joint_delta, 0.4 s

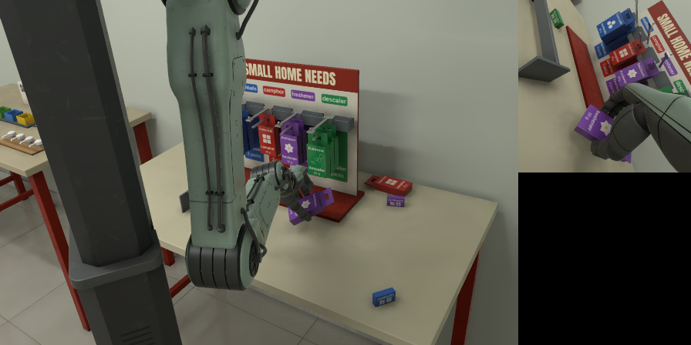R joints -58 -19 106 -18 -34 -10, 346 335 832, 49 3 -87, 31 93 21, 52, tips 20 19 149, 31 91 150, 8 91 150, -13 52 67. Torso joints 753. Base. Camera -78 -659 1522, 26 84 -47, 94 -34 -9

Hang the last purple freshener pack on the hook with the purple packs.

R425487488410578499485t500516498i500492499m500492498r500500500 B500500500
